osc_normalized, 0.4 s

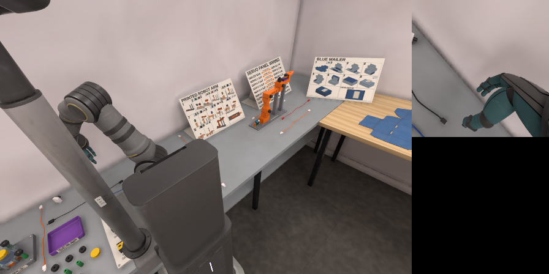R 440 178 205, -11 -14 -98, 99 -4 -11, 54, tips 13 6 105, 20 72 106, 5 73 105. Base. Camera -440 86 785, 66 -42 -62, -60 -79 -11

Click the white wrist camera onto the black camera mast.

[0.132, 0.531, -0.248, 0.050, 0.040, 0.361, -0.32, 0.000, 0.000, 0.000, 0.000, 0.000, 0.000, 0.000, 0.000, 0.000, 0.000, 0.000, 0.000]
